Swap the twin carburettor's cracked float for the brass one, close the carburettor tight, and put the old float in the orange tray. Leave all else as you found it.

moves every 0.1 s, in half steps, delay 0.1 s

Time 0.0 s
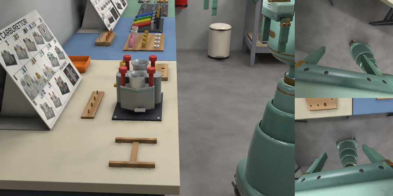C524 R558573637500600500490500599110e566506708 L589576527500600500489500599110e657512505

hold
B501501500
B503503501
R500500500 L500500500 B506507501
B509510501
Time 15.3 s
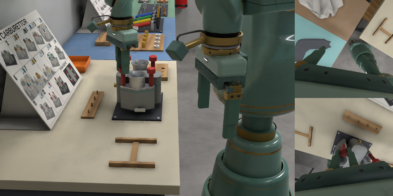C524 R479595522500600500447500585023e482514589 L528576407500600500477500597110e598512392

hold
R500492500
R500488500
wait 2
R500490500500500500515
R500492500500500500513
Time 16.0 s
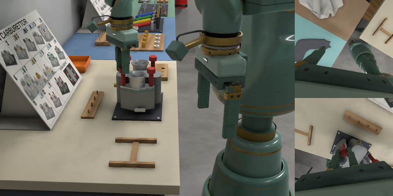C524 R478593521500600500447500585038e482513589 L528576407500600500477500597110e598512392

hold
hold
hold
R503502500
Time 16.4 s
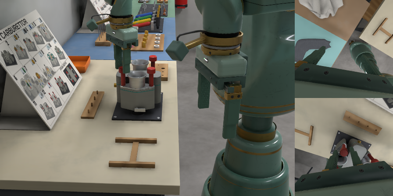C524 R478594522500600500447500585036e482513589 L528576407500600500477500597110e598512392

hold
hold
hold
R500498500500522500500
R500498500500546500500
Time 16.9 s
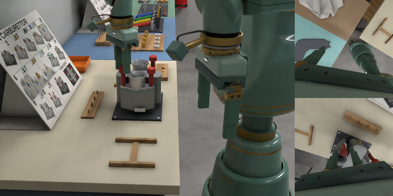C524 R479594522500600500453500588036e482513589 L528576407500600500477500597110e598512392

R500500500500570500500
R501500502500588500500e497520510
R501500502500598500500
R501500502500600500500
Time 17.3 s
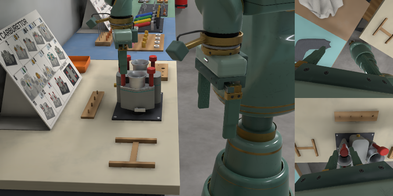C524 R479594522501600500503500600036e481517590 L528576407500600500477500597110e598512392

R500500500500600500500
R500498500500600500500
R501498502498598501500
R501500502498598501500
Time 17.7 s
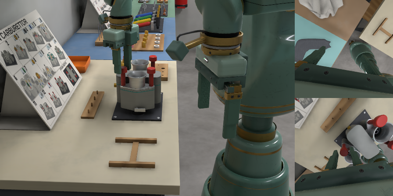C524 R479594522500600500577500563036e481520592 L528576407500600500477500597110e598512392

R501500502500600500500
R500500500500600500500
R500500500500600500500
R500500500500598500500
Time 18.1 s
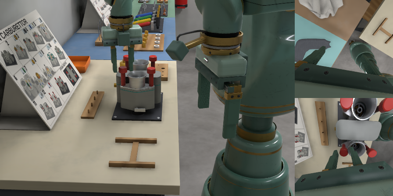C524 R479594521500600499600500502036e481524593 L528576407500600500477500597110e598512392

R501500502500598500500
R501500502500600500500
R500498500500600500500e501528502
R502498499500598500500
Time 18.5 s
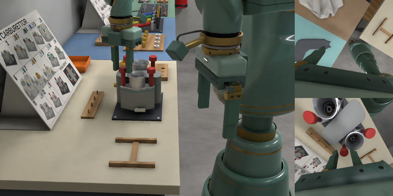C524 R479594521500600499568500427036e481530594 L528576407500600500477500597110e598512392

R502500499500598500500
R501500502500600500500
R501500502501600502500
R502500499502598499500
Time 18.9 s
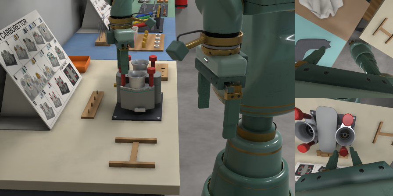C524 R479594521500600499509499400036e481535594 L528576407500600500477500597110e598512392

R502500499500598500500
R501500502500600500500
R500500503500600500500
R500498500500598500500
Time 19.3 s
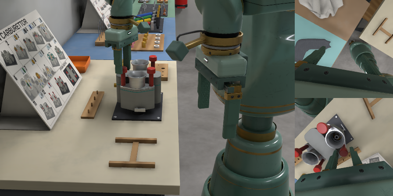C524 R479594521500600500438500421036e482541594 L528576407500600500477500597110e598512392

R502498499500598500500
R503500500500600500500
R501500502500600500500e509534496
R500500500500594500500
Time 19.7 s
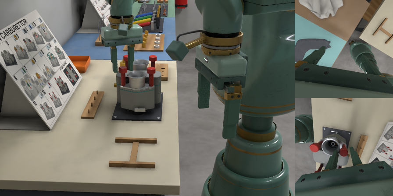C524 R479594522500600500401500485036e484547594 L528576407500600500477500597110e598512392

R500500500500578500500
R500500500500556500500
R500500500500530500500
R501500502
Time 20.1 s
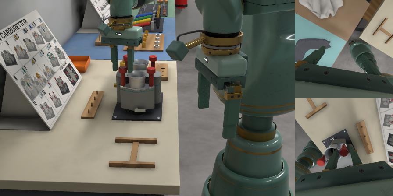C524 R478594522500600500407500538036e485551593 L528576407500600500477500597110e598512392

hold
R500500500500498500476
hold
hold
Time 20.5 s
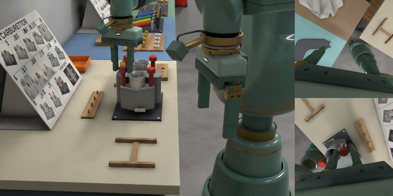C524 R478594522500600500407500537024e485551593 L528576407500600500477500597110e598512392

hold
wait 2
R501498502500480500500
R501498502500454500500
R501498502500428500500
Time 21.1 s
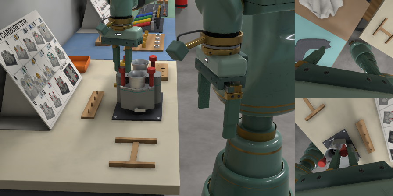C524 R478594522500600500402500522023e484549593 L528576407500600500477500597110e598512392

R501498502500408500500
R500496500501400502500
R500496500501398502500
R500496500501398502500
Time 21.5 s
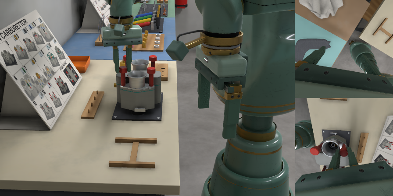C524 R479594521500600500408500460023e483543594 L528576407500600500477500597110e598512392

R500496500501398502500
R500496500501398502500
R500496500500398500500
R500496500500398500500
